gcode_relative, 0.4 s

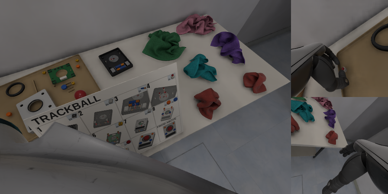R 392 -410 189, 0 0 -100, 100 0 0, 96, tips 15 -12 123, 21 106 124, 4 106 125. L 123 812 19, 3 6 -100, -43 -90 -7, 11, tips 18 -29 106, 17 -66 108, 7 -44 74. Base. Head 20 60. Camera 123 23 569, 47 17 -87, 34 -94 0

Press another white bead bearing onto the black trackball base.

T2 G91 G1 X1.5 Y1.8 Z-8.0
